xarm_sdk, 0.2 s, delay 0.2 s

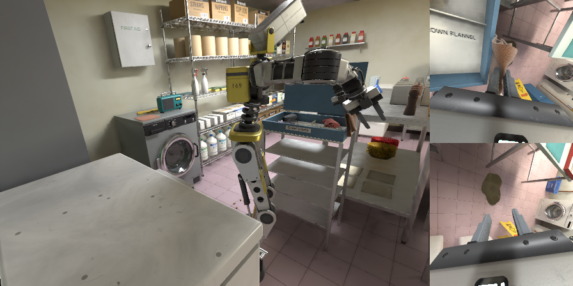R 470 -220 1026, 57 0 -82, 82 -1 57, 46. L 527 218 956, 39 -22 -90, 78 -44 45, 11. Base. Camera 84 -1126 1266, -24 91 -34, 97 24 -6
right.set_servo_cartesian([469.9, -219.8, 1025.7, 145.1, -0.2, 89.8])
right.set_gripper_position(353)
left.set_servo_cartesian([526.9, 217.6, 955.9, 153.6, -0.1, 60.8])
left.set_gripper_position(82)
base.move(0.0, 0.0, 0.0)

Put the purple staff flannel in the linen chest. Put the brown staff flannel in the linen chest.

left.set_servo_cartesian([502.2, 231.9, 944.9, 152.1, 0.0, 60.8])
left.set_gripper_position(58)
